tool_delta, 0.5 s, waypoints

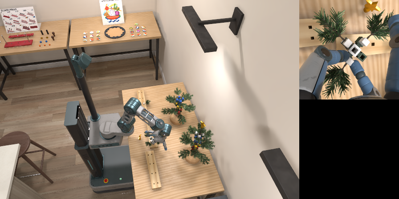R 34 1545 845, -27 94 21, 61 0 79, 8, tips 0 -12 157, 98 0 156, 0 15 157, -109 0 151. Base. Camera 1665, -1 77 63, 100 1 0

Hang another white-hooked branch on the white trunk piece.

R499500503500500500492t500502499i500500500m500495497r500500500 B500500500
